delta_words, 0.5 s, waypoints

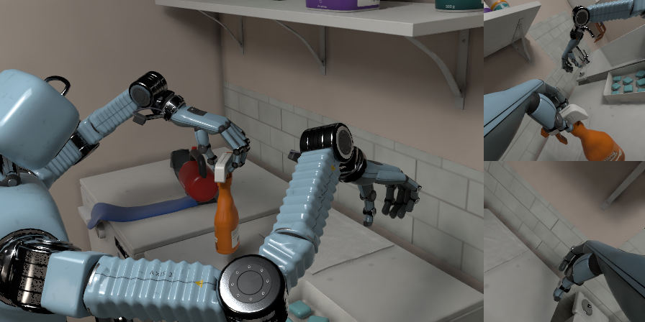R 240 485 993, 0 100 0, 79 0 61, 46, tips 16 58 128, 25 120 127, 6 120 127, -11 121 122, -27 124 106. L -66 443 1198, 9 100 -3, -95 9 30, 18, tips 16 -71 127, 25 -106 128, 7 -106 127, -11 -106 122, -28 -107 106. Camera 695, -2 34 94, 100 6 0

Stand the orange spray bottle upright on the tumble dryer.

R left 1 tipaway 0 open 1t500500499i500500501m500500501r500500500l500500500 L left 41 up 15 away 54 tipnear 1 ccw 7 tipright 4 close 15t502481492i498513497m500508498r500502499l500500500
